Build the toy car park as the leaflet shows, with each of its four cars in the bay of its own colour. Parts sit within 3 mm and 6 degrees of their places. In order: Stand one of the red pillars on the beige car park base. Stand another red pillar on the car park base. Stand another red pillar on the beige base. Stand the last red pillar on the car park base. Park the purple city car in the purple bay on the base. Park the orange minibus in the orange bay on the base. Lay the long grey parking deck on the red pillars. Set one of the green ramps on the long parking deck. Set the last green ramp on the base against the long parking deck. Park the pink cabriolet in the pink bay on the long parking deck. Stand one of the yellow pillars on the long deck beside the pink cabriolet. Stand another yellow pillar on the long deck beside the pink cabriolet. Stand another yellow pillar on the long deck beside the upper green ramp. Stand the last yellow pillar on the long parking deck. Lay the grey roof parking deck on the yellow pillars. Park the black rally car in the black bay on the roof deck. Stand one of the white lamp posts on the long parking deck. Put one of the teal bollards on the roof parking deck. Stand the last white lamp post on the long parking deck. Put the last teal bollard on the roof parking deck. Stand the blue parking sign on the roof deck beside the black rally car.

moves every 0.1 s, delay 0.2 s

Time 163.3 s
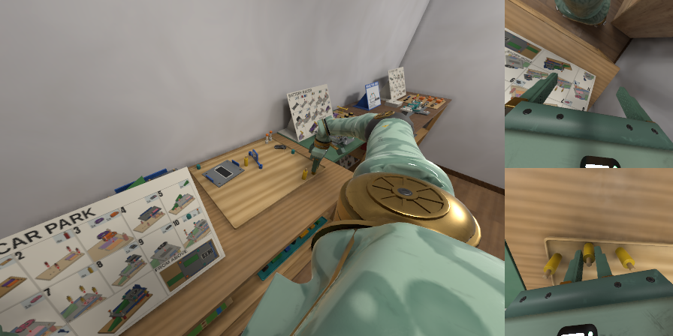C538 R575624410498600500441499419019e581541343 L421568247500600501441501419110e392512179 E446539

hold
R501487500
R500473500
R498457498
R493448497500500500500
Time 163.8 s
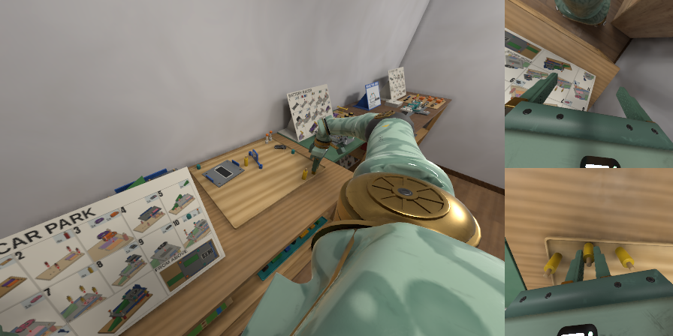C538 R575622410498600500441499419019e582541342 L421569247500600501441501419110e392512179 E446539

R476456491500496500500
R457471485500491500500
R446486481500488499500
R441495479500487500500
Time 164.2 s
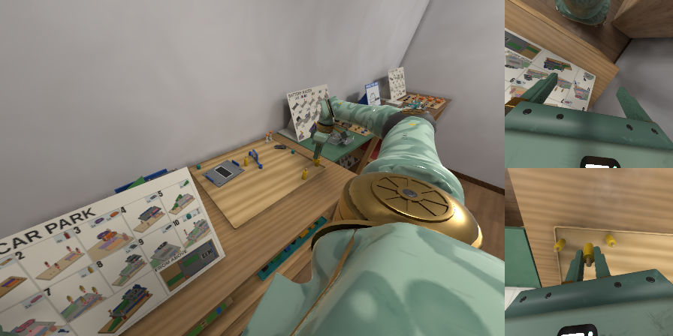C538 R570603408498600501444499417019e588538338 L421568247500600501441501419110e392512179 E446539

R439499478500487500500
R439499478499487500500
R438499478499488500500
R439499478500488501500
